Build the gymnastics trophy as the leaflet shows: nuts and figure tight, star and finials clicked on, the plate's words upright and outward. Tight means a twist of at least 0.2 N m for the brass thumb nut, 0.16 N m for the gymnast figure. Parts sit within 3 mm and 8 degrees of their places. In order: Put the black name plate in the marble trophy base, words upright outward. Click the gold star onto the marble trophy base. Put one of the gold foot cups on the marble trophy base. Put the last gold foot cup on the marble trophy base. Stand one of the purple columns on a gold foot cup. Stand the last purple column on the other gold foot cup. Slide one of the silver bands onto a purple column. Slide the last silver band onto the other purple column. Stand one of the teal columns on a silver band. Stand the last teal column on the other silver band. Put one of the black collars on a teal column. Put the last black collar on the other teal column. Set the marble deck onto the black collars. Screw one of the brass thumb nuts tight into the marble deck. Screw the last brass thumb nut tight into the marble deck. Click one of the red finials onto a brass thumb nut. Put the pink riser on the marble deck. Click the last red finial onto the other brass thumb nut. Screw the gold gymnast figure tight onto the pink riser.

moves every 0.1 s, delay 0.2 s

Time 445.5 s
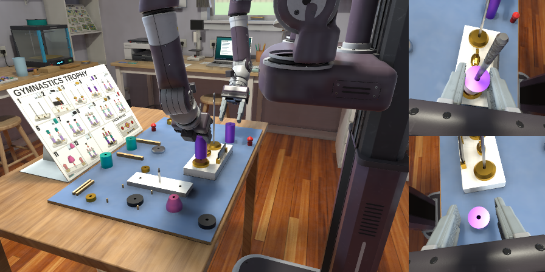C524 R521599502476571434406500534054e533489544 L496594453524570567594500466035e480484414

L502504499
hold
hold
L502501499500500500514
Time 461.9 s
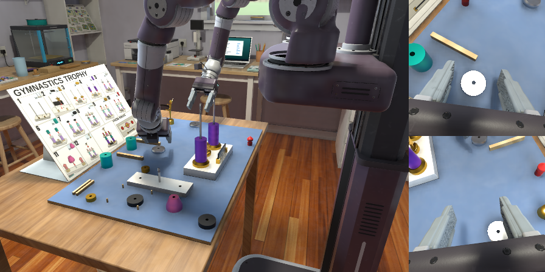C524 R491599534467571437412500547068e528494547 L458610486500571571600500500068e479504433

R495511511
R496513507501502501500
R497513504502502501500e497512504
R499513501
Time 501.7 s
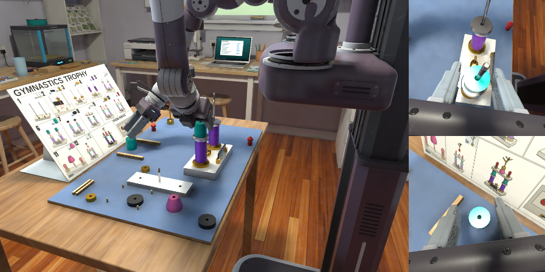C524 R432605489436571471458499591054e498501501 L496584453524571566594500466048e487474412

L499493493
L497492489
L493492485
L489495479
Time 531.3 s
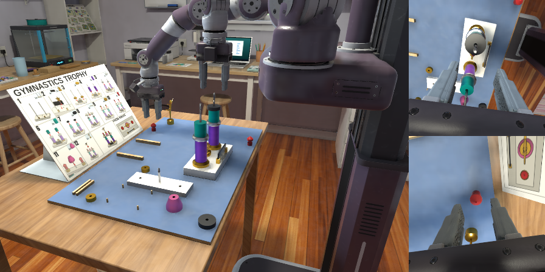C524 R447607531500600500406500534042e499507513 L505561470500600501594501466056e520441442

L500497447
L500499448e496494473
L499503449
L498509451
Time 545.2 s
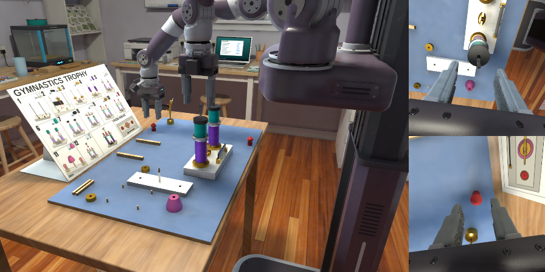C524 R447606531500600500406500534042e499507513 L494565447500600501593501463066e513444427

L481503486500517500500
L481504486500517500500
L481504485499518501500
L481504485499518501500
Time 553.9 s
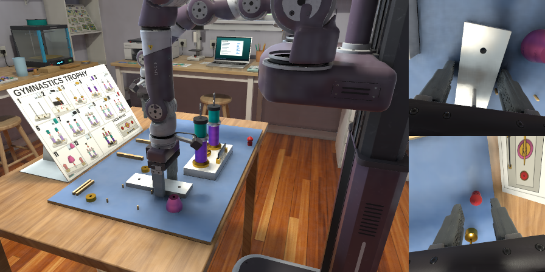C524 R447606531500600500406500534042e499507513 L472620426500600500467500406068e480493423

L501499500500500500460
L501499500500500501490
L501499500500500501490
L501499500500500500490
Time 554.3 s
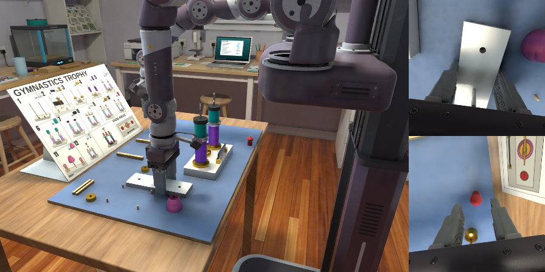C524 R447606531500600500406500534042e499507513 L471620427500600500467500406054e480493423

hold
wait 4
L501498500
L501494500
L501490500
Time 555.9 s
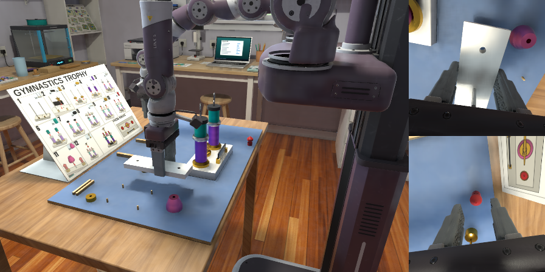C524 R447607531500600500406500534042e499507513 L471603427500600500467500406054e482477422

L503456506500491500500
L506456509500488500500
L507457512500485500500
L507459514500483500500
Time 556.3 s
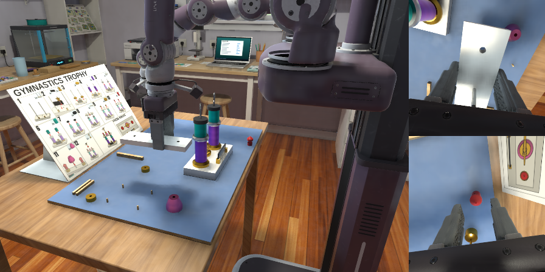C524 R447607531500600500406500534042e499507513 L472585428500600500474500403054e489459421

L507461515500482500500
L508465515500482500500
L510473516501482500500
L512481517501481500500
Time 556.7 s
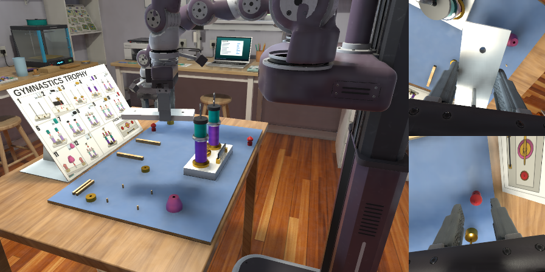C524 R447607531500600500406500534042e499507513 L474568434499600500497500400054e500446420

L514489518500481499500
L514495520500482500500
L514497521501482500500
L515497520501482500500
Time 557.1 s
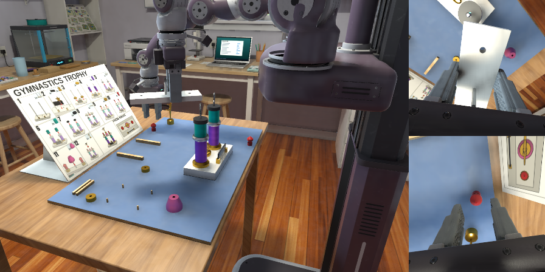C524 R447606531500600500406500534042e499507513 L479559441500600500524500403054e507441422

L515497519501482500500
L515498518500481500500
L515498519500481500500
L515498519501482500500
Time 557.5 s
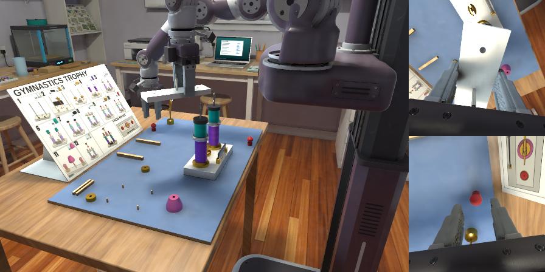C524 R447607531500600500406500534042e499507513 L485559449500600500549500413054e511441426

L514498519501482500500
L514499518500482500500
L515499518500482500500
L515498518501482501500
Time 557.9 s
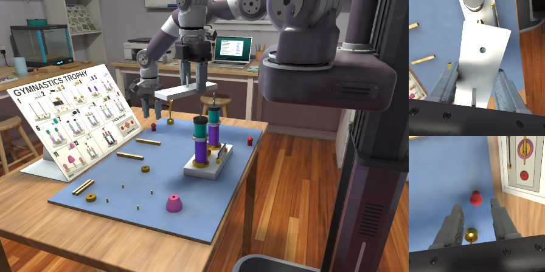C524 R447607531500600500406500534042e499507513 L491559457500600500571500429054e514441430

L515499518501483501500
L515501517500484500500
L514503514500486500500
L512504510500489500500
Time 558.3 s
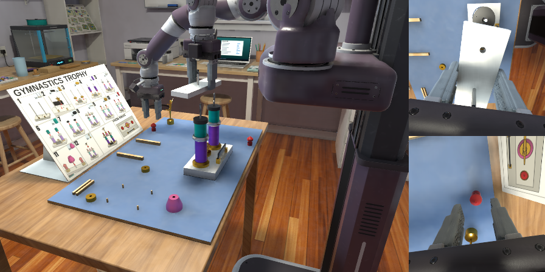C524 R447607531500600500406500534042e499507513 L496559464499600500585501447054e518442434

L509504506501493500500
L505504503501496500500
L502504500
L501504499
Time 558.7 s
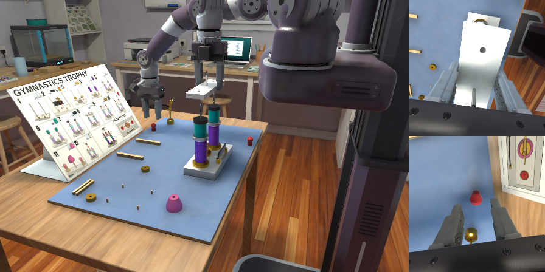C524 R447607531500600500406500534042e499507513 L502561470500600500594500465054e520444438

L501503499
L501503500
L501502499
L501501499
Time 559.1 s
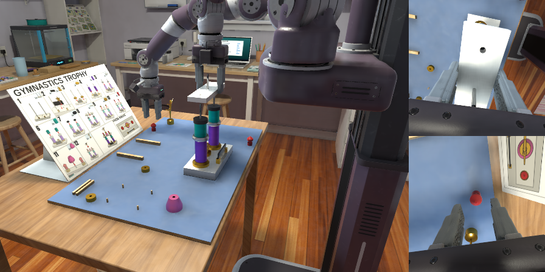C524 R447607531500600500406500534042e499507513 L502563470500600500594500466054e519445440

hold
L501499499
hold
hold
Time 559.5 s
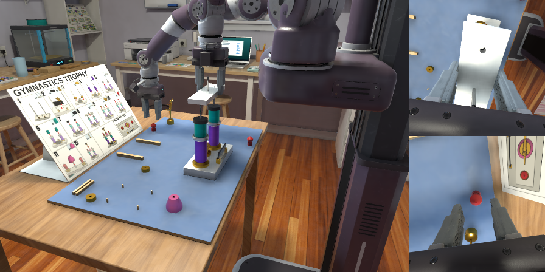C524 R447607531500600500406500534042e499507513 L502565470500600501594500466054e519446440

hold
hold
L501498499499500500500
L501498498
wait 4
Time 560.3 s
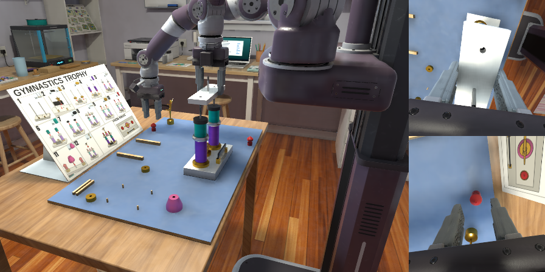C524 R447607531500600500406500534042e499507513 L503565470500600500594500466054e519446441

L500498498
L500499498
hold
L500501499
L500502499
L501502499
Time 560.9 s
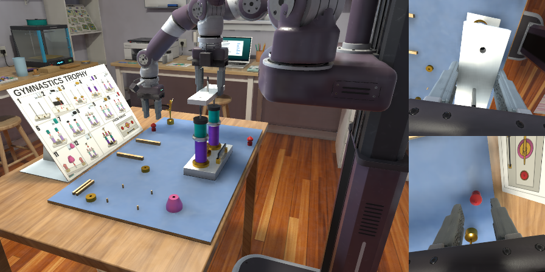C524 R447607531500600500406500534042e499507513 L502565469500600500594500466054e519446440

L501502499
L501502499
L501502499
L501502499
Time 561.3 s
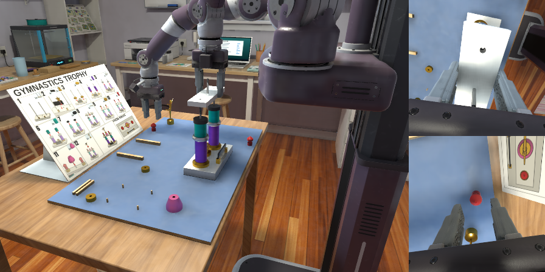C524 R447607531500600500406500534042e499507513 L502566469500600500594500466054e518447441

L501502498
L501501498
hold
L501499499
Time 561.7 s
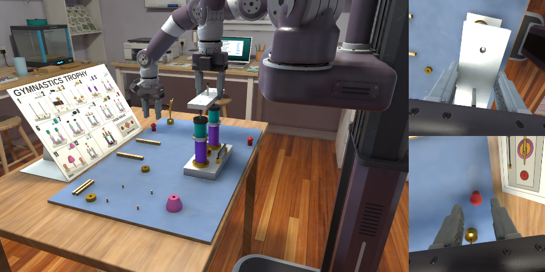C524 R447607531500600500406500534042e499507513 L502568470500600500594500466054e518448442

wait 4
L501499499
L501501499
L501503499
L501506499
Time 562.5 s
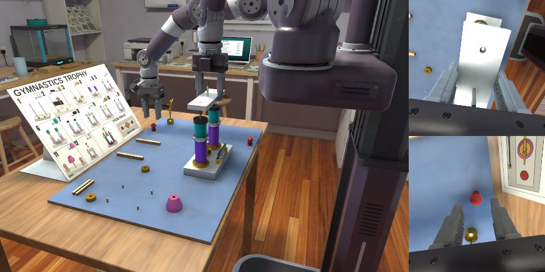C524 R447607531500600500406500534042e499507513 L502569469500600500594500466054e518449443

L501507499
L501508499
L501508499
L501507499
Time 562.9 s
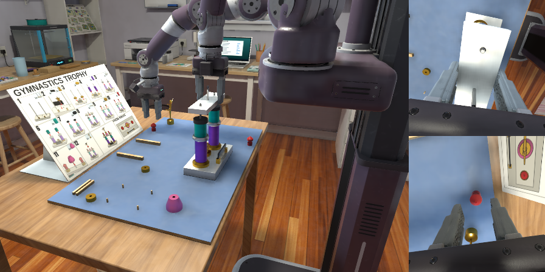C524 R447607531500600500406500534042e499507513 L502572469500600500594500466054e517451444

L500506499
L500506499
L500504499
hold
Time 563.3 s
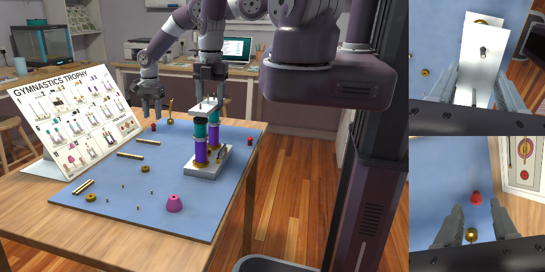C524 R447606531500600500406500534042e499507513 L502575469499600499594500466054e516453446

L501500498
hold
hold
hold
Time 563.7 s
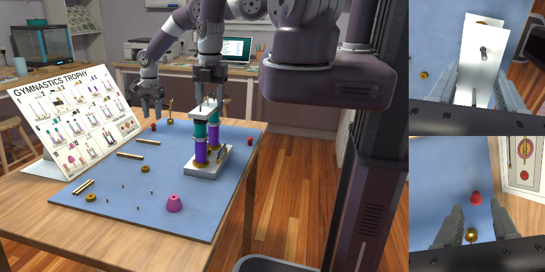C524 R447606531500600500406500534042e499507513 L502576470500600501594500466054e515454446

L500501498499500500514
hold
hold
L501499500500500501500
hold
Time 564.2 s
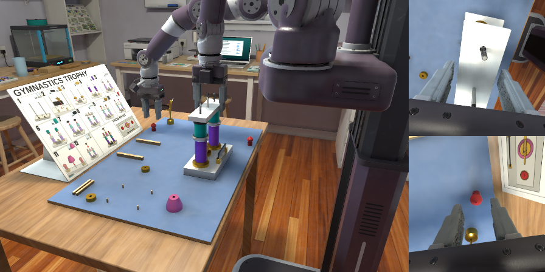C524 R447607531500600500406500534042e499507513 L502577469500600500594500466068e515455447

L501498499
L500495499
L500491499
L500485499
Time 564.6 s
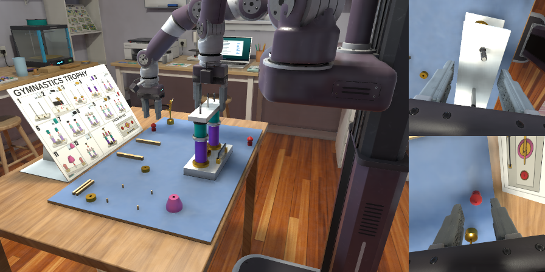C524 R447607531500600500406500534042e499507513 L502577469500600500594500466068e515454447

L501477498
L499471497500499500500
L495469496500498500500
L486475493500496500474
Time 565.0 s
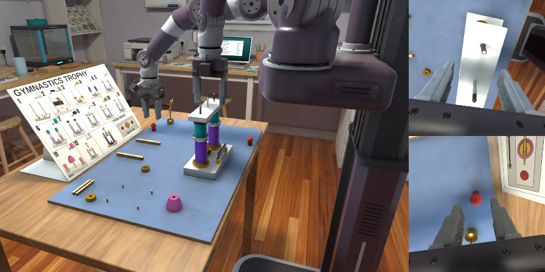C524 R447607531500600500406500534042e499507513 L502571469500600500594500466068e517450443

L474486489500493500500
L463497485499490500500
L457505483499488500500
L455508482500488500500
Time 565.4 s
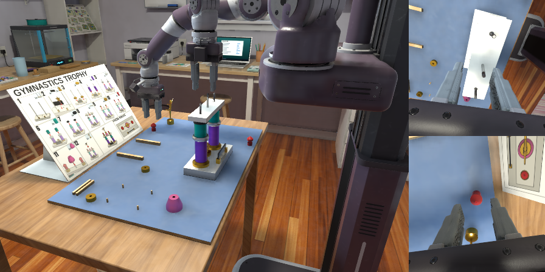C524 R447606531500600500406500534042e499507513 L496561467500600501596501472042e517444436

L455509481500488500500
L459513481500488501500
L465520483500489501500
L471529487499491501500
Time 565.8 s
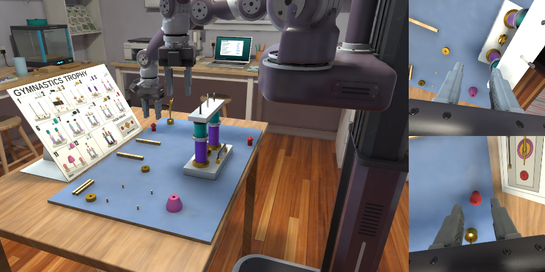C524 R447607531500600500406500534042e499507513 L480563461501600501599499486042e505448433

L475538491499492501500
L479543493500492502500
L481544492500492502500
L483543492500493501500
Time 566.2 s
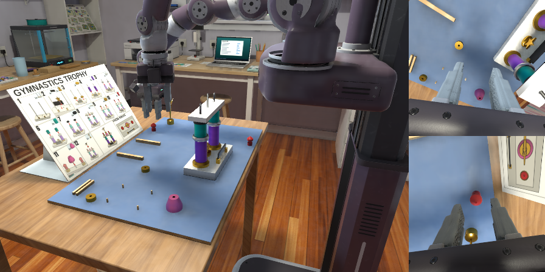C524 R447606531500600500406500534042e499507513 L464575454501600500600499503042e493458433

L484542493501493501500
L486538494501494501500
L489533495500495501500
L493526497
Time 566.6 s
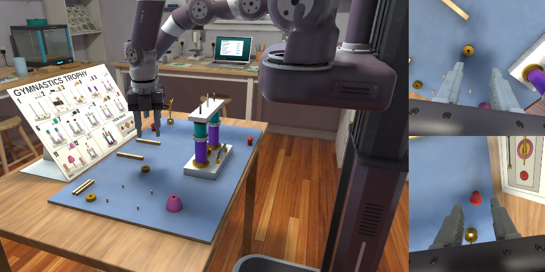C524 R447606531500600500406500534042e499507513 L457593452501600500599499513042e484474434

L497520498
L499515499
L500513499
L501513500
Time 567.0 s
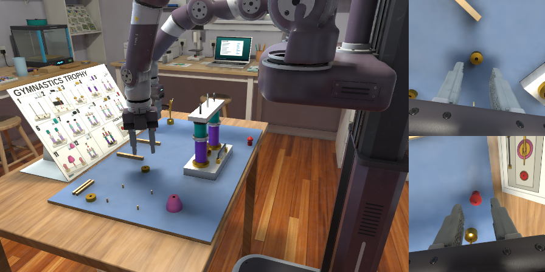C524 R447607531500600500406500534042e499507513 L453605450501600500598499518042e480485435

L501513500
L501512500
L501510499
L500507499
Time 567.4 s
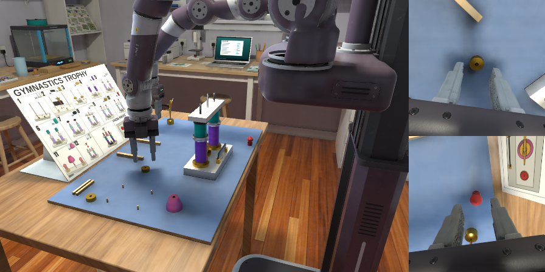C524 R447606531500600500406500534042e499507513 L453611450500600500598500517042e479490435

L501503499
L501501500
hold
hold
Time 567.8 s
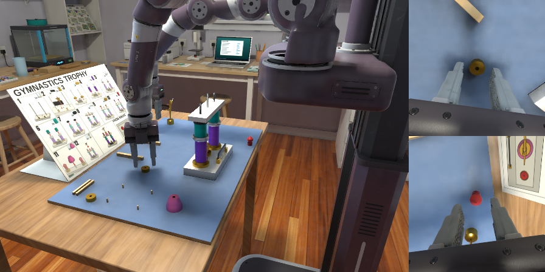C524 R447607531500600500406500534042e499507513 L453615450500600500598500517042e478494435

hold
L501499499500498500500
L501500499500496500500
L500502500500492501500
L500504500500488501500
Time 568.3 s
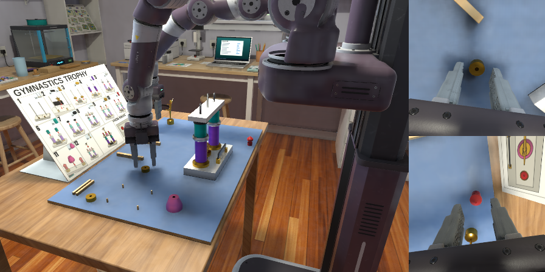C524 R447607531500600500406500534042e499507513 L453615450500600500598500518042e478494435

L500505500500486500500
L500505500501486500500
L501504500501489500500
L501504499500493500500
